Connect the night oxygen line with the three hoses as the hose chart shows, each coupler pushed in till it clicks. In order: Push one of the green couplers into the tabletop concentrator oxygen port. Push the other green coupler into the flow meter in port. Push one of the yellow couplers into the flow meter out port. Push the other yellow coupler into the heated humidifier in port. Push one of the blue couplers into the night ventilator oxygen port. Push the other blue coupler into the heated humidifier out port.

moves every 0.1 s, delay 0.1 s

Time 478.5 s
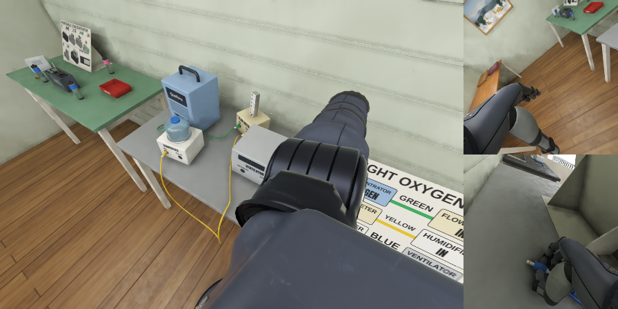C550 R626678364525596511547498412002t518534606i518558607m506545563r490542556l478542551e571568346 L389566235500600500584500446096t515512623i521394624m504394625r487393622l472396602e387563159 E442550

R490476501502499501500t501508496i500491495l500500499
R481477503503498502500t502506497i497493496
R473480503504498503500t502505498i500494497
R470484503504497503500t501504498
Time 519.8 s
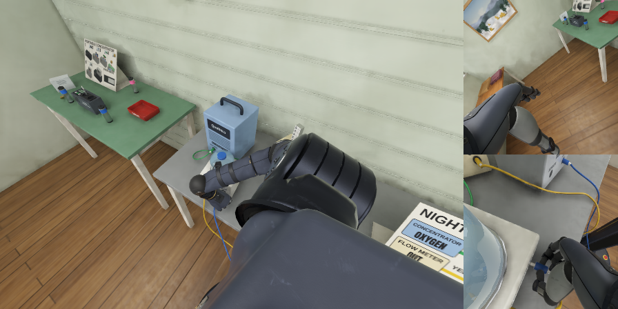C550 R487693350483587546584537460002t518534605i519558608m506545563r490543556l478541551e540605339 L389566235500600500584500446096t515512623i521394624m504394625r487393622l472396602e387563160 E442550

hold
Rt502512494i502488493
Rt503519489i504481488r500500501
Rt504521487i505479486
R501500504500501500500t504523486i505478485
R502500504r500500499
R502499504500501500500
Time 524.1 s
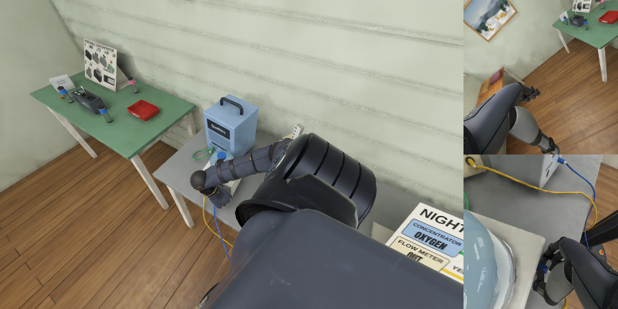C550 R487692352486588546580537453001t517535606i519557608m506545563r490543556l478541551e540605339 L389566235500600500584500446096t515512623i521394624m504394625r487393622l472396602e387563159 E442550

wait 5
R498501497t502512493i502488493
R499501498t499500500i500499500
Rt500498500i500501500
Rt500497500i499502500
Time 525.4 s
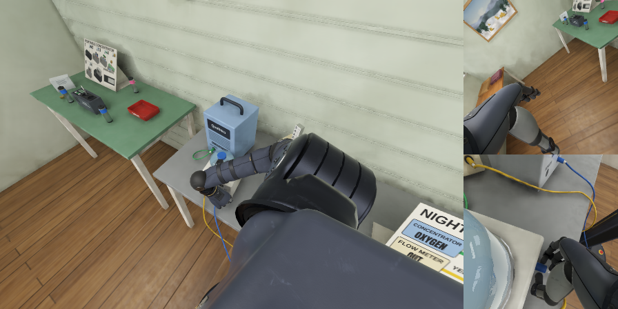C550 R487692352486588545580537453012t517527607i518565608m506545565r490542557l478541551e540605339 L389566235500600500584500446096t515512623i521394624m504394625r487393622l472396602e387563159 E442550

Rt500501500m500500506r500499503l500499503
Ri500499500m500500505r500500502l500500502
Rm500499505r500500502l500500502
R500499500r500500502
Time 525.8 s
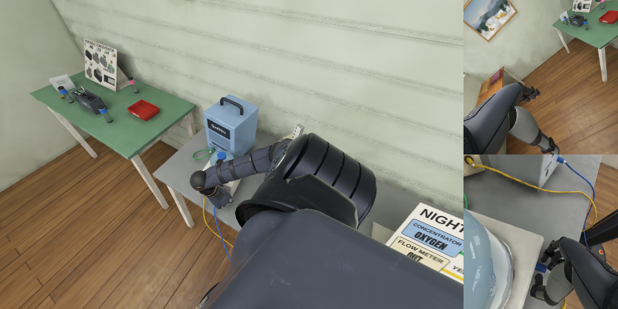C550 R487692352486588546580537453013t517527606i518567608m506544572r490541561l478539556e540605339 L389566235500600500584500446096t515512623i521394624m504394625r487393622l472396602e387563159 E442550

R501496498m500500501r500500502l501500502
R502492495r500500502
R502487491r500500502l500500502
R501483488t499495500i499504500r500500502
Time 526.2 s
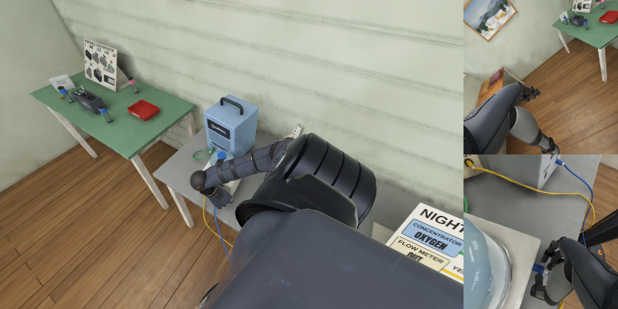C550 R488690350486588546580537453013t517527606i517566608m506544574r490541564l479539558e541604340 L389566235500600500584500446096t515512623i521394624m504394625r487393622l472396602e387563159 E442550

R499482488501500499500t499493501i499507500l500500501
R497481488502499497500t500496500i500504500
R494476486503498496500t499491501i499509501
R493471484504497495500t500497500i500504500r500499501
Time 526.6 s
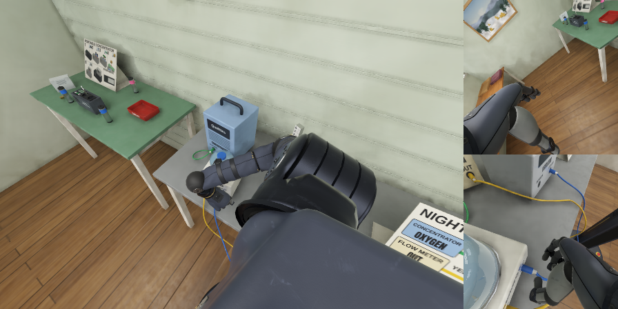C550 R487681345488587547582536455021t517522607i517572608m506544574r490541565l479539560e542603341 L389566235500600500584500446096t515512623i521394624m504394625r487393622l472396602e387563159 E442550

R495467484504497496500t498491506i498510508e490495507
R496465486504498497500t499495506i499504505e488487513
R498465488504498497500t499492508i499509511e486484515
R499465488504498497500t500495506e485484514
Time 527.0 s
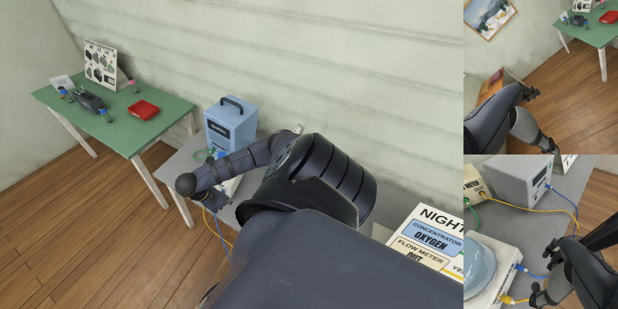C550 R485666339490585552585534460035t515513613i515582614m506544574r490540566l479539560e538600344 L389566235500600500584500446096t515512623i521394624m504394625r487393622l472396602e387563160 E442550

R500463490504497496500t500492509i500510509e485483514
R500462493503497496500t500493507i500504504e486482513
R500468495502498497500t501491506i500508503e486480513
R501477497502499498500t501487502i500513500e487480513
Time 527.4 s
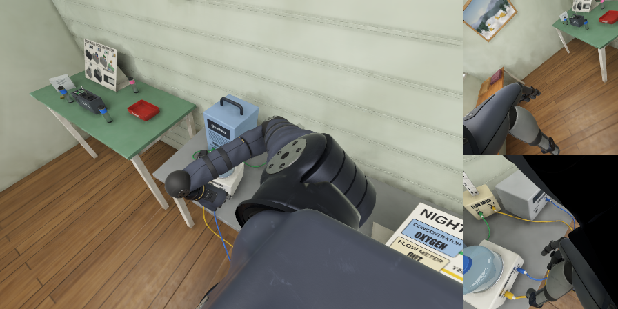C550 R485650335492583556588532466050t515503623i515592624m506544574r490540566l479539560e532593350 L389566235500600500584500446096t515512623i521394624m504394625r487393622l472396602e387563159 E442550

R501488499t502487500i501512499
Rt499490499
Rt499495499
hold
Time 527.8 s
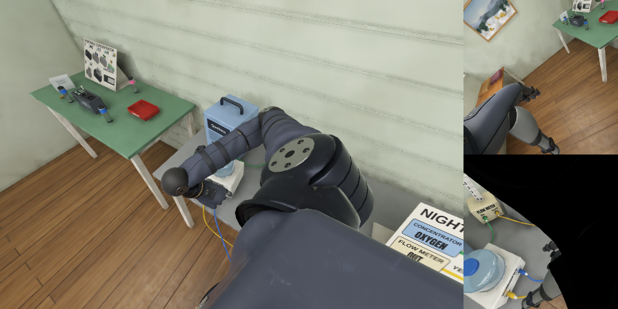C550 R485645334492582557589531467070t516489623i516605624m506544574r490540566l479539560e529587354 L389566235500600500584500446096t515512623i521394624m504394625r487393622l472396602e387563160 E442550

hold
hold
hold
hold
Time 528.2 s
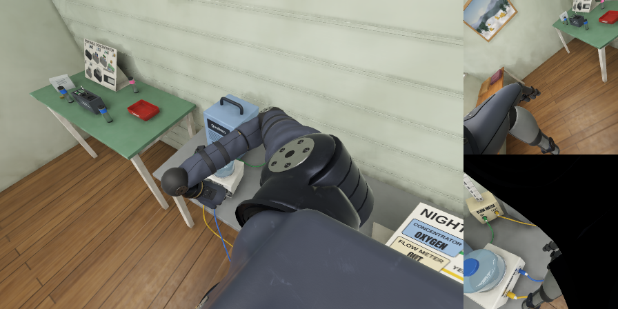C550 R485646334492582557589531467072t515488623i516605624m506544574r490540566l479539560e529587354 L389566235500600500584500446096t515512623i521394624m504394625r487393622l472396602e387563160 E442550

hold
hold
hold
hold
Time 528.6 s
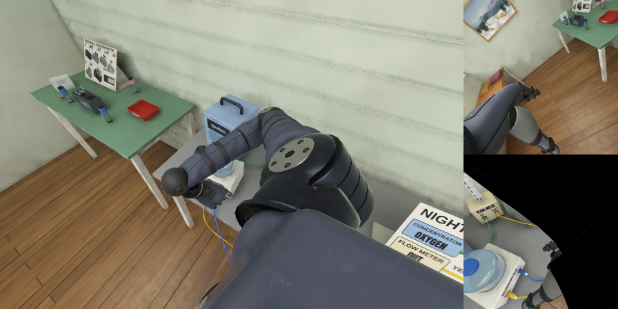C550 R485646334492582557589531467072t515488623i516605624m506544574r490540566l479539560e529587354 L389566235500600500584500446096t515512623i521394624m504394625r487393622l472396602e387563160 E442550

done
